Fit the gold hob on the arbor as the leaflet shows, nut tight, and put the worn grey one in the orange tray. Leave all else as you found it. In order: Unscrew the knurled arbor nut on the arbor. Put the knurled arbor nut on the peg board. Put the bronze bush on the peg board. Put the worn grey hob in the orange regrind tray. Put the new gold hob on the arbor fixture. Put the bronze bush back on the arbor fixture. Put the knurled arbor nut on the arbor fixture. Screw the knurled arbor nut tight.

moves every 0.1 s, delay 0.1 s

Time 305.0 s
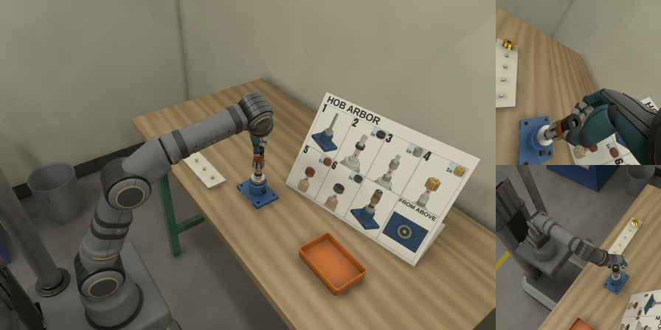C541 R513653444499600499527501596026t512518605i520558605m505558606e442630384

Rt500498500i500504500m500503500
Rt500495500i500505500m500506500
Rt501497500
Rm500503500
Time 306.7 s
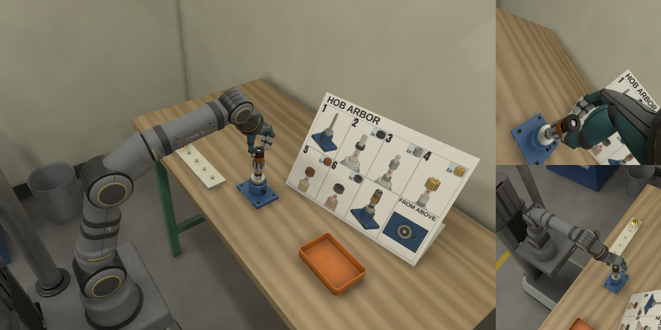C541 R513653443498600500568502573037t513514605i520564605m505564605e434626382

R501500500500524499500
R501501501500524500500
R501500501500524500500
R501500500500524500500
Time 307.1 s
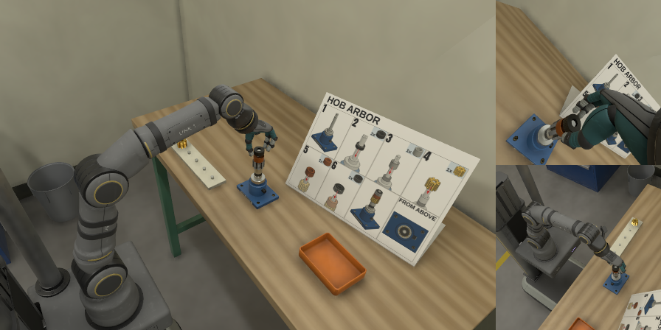C541 R514653443499600500586501551037t513514605i520564605m505564605e431626383

R500500500500524500500
R500500499500524500500
R499500500500524500500
R500500499500524500500
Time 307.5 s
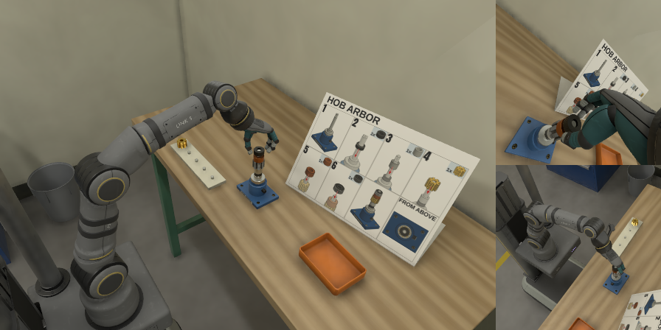C541 R514653443498600501597501525037t513514605i520564605m505564605e431626385

R500500499500524500500
R501501499500524500500
R501500500500524500500
R501501500499524500500
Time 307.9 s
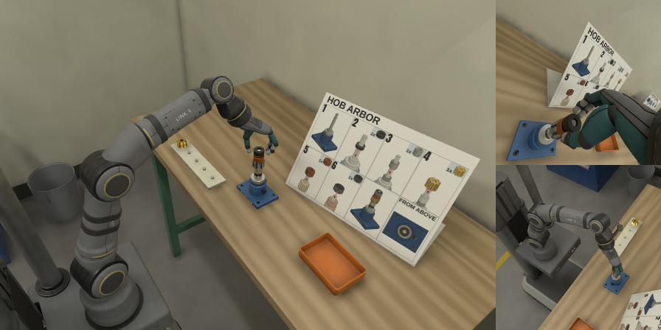C541 R513653443499600501600501497037t513514605i520564605m505564605e433627388

R501500500499523500500
R501500500499521500500
R500500500500518500500
R500501500500514500500
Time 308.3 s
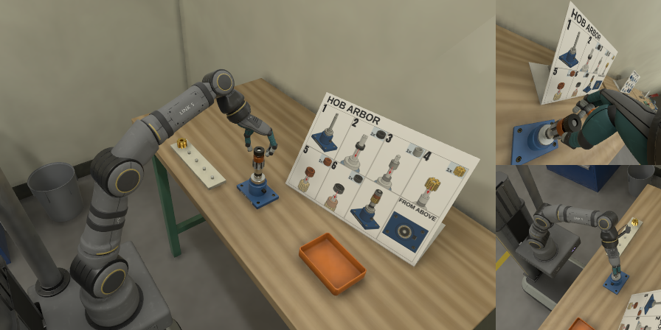C541 R513653443499600501596501471037t513514605i520564605m505564605e436630394

R500501500500510500500
hold
hold
hold
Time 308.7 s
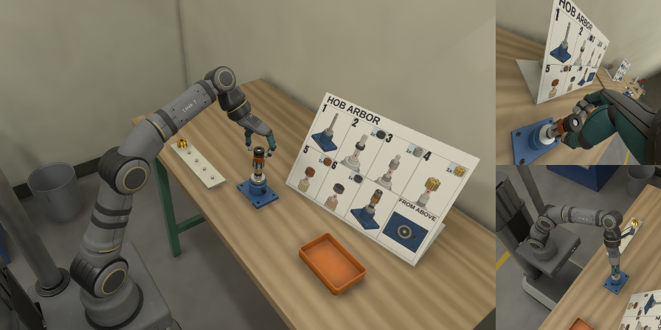C541 R513653443499600501591501458037t513514605i520564605m505564605e438632398

Rt500506500i500495500m500495500
hold
Rt500506500m500494500
Rt500505500i500496500m500494500
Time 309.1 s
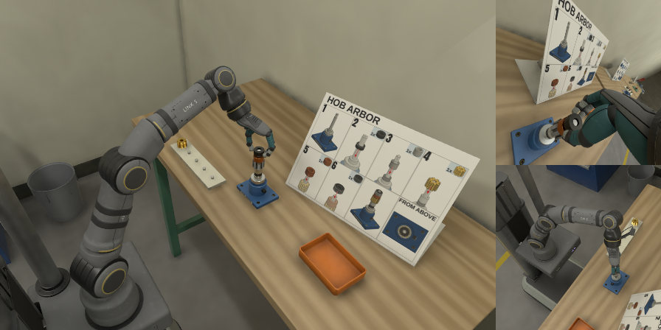C541 R513653443499600501590501457028t513519605i520560605m505560606e438632398

Rt500502500i500496500m500494500
Rt500500499i500495500m500500499
Rt500505499i499499500m500498499
Rt500510498i499499499m500496498
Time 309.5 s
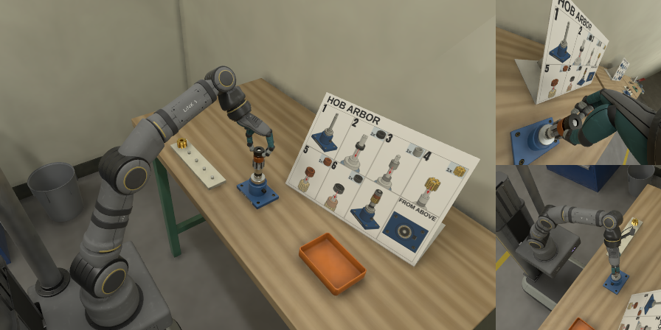C541 R513653443499600501590501457026t513519605i520557606m505558606e438632398

Rt500508499i499500499m500496499
Rt500506499i500498499
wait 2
R501499499500497500500
R501500499500493500500t500506499
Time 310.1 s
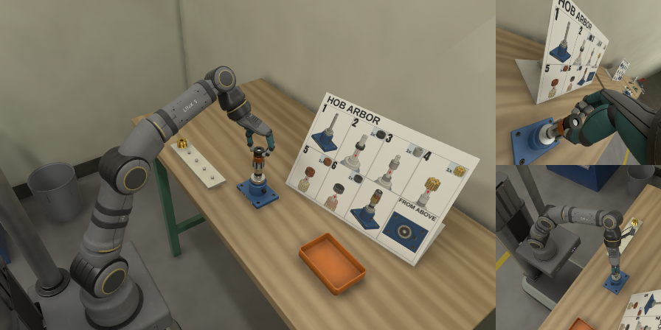C541 R513654443499600501590501457024t513521605i520558605m505558606e438632398

R501500499500488500500
R501499499500484500500
R501499500500480500500t501507499
R501499500500478500500
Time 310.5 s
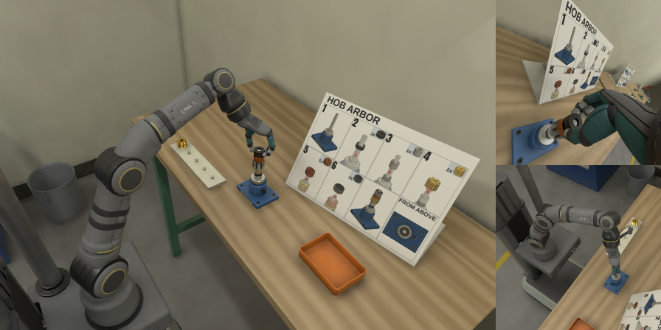C541 R513654443499600501595501468024t513521605i520558605m505558605e436631395

R501499500501477500500t501508498m500496499
R501499500501476500500
R501499499500476500500
R501500499500476500500
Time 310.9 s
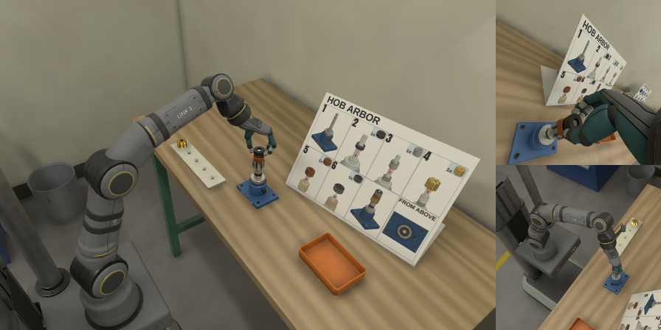C541 R513653443499600501600501494024t513521605i520558605m505558606e433628389

R501500500500476500500t500509498i499497500m500495498
R501499500500476500500
R501499500500476500500
R501500500500476500500
